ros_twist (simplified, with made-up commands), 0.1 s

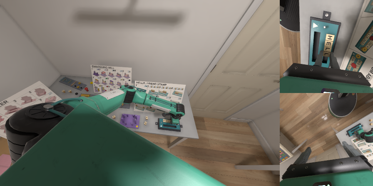R 406 -412 494, 0 0 -100, 0 100 0, 110. L 517 -52 41, 1 0 -100, 93 37 1, 23. Base. Head 29 52. Camera 121 33 822, 54 30 -78, 48 -88 0

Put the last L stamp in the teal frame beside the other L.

right_twist: {linear: {x: 0.000, y: 0.000, z: 0.000}, angular: {x: 0.00, y: 0.00, z: 0.00}}
right_gripper: {position: 0.110}
left_twist: {linear: {x: -0.001, y: 0.005, z: -0.001}, angular: {x: 0.02, y: -0.04, z: 0.00}}
left_gripper: {position: 0.037}
cmd_vel: {linear: {x: 0.000, y: 0.000}, angular: {z: 0.00}}
head: {pan: 0.00, tilt: 0.00}
